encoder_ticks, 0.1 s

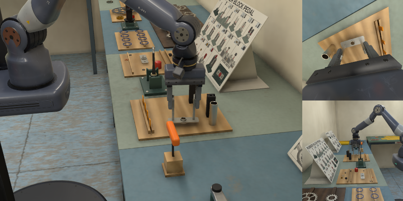R joints 30 51 70 0 59 68, 526 -270 928, 0 0 -100, -99 13 0, 68. Torso joints 540. Base. Camera 295 -1205 1456, 13 87 -47, 99 -15 -2
2390,2625,2842,2047,2724,2818,68,540,0,0,2048

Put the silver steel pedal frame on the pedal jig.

2390,2595,2827,2047,2770,2818,62,540,0,0,2048
